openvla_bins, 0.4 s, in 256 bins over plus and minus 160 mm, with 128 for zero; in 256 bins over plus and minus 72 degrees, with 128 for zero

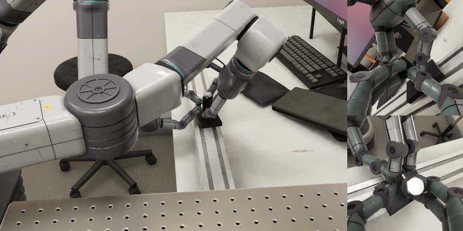R 83 -18 1089, -40 54 74, 27 -70 66, 19, tips 0 -19 145, 12 19 147, -12 16 146. L 49 -25 1078, 97 -15 19, 17 98 -12, 4, tips 0 11 146, 12 -7 146, -12 -13 148. Camera 615, -4 -87 -49

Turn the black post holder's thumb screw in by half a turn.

128 128 128 128 128 128 8 128 128 128 128 127 127 128 128 128 128 129 130 192 118 141 0 128 128 128 128 128 128 128 128 128
